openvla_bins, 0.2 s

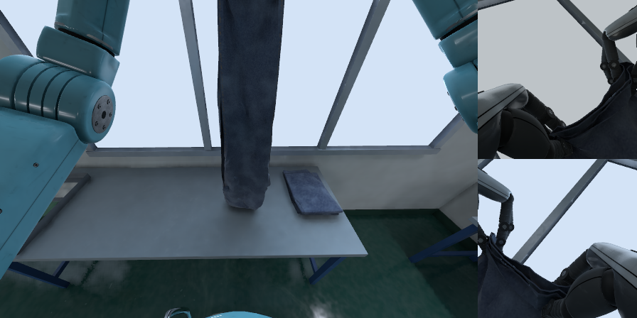R 90 -413 377, -40 14 91, -29 -96 1, 0, tips 13 36 126, 23 49 125, 3 52 126. L -41 -413 379, 40 14 91, -30 96 -2, 0, tips 14 -39 124, 23 -52 126, 3 -48 124. Base. Head 0 40. Camera 915, 0 -77 -64

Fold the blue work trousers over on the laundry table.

128 118 119 128 128 128 0 129 131 126 128 124 125 128 127 128 128 118 120 128 128 128 0 128 128 128 128 128 128 128 128 128 128 128 128 128 128
